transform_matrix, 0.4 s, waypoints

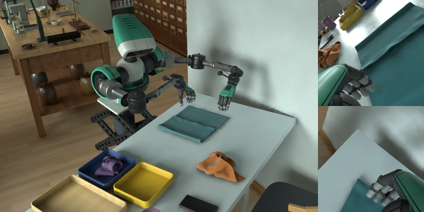R 366 163 76, 0 -4 -100, -2 100 -4, 46, tips 15 17 124, 21 77 125, 4 77 125, -12 78 122, -28 80 110. L 595 243 77, 0 -7 -100, -1 100 -7, 46, tips 15 -17 125, 21 -77 126, 4 -77 126, -13 -78 122, -28 -80 109. Base. Camera 1496 -1370 1075, -58 66 -47, 77 63 -6
right matrix: -1.000 -0.016 -0.004 0.366 -0.016 0.999 -0.044 0.163 0.005 -0.043 -0.999 0.076; gripper: 0.046; thumb: 0.015 0.017 0.124; index: 0.021 0.077 0.125; middle: 0.004 0.077 0.125; ring: -0.012 0.078 0.122; little: -0.028 0.080 0.110
left matrix: -1.000 -0.012 -0.003 0.595 -0.011 0.998 -0.069 0.243 0.004 -0.069 -0.998 0.077; gripper: 0.046; thumb: 0.015 -0.017 0.125; index: 0.021 -0.077 0.126; middle: 0.004 -0.077 0.126; ring: -0.013 -0.078 0.122; little: -0.028 -0.080 0.109
base: 0.000 0.000 0.000

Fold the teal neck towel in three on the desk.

right matrix: -1.000 -0.016 0.002 0.358 -0.016 0.999 -0.048 0.230 -0.002 -0.048 -0.999 0.045; gripper: 0.045; index: 0.021 0.078 0.125; middle: 0.004 0.078 0.125; little: -0.028 0.080 0.109
left matrix: -1.000 -0.010 0.001 0.606 -0.010 0.997 -0.081 0.237 0.000 -0.081 -0.997 0.049; thumb: 0.015 -0.016 0.125; index: 0.021 -0.078 0.126; middle: 0.004 -0.078 0.126; ring: -0.013 -0.079 0.122
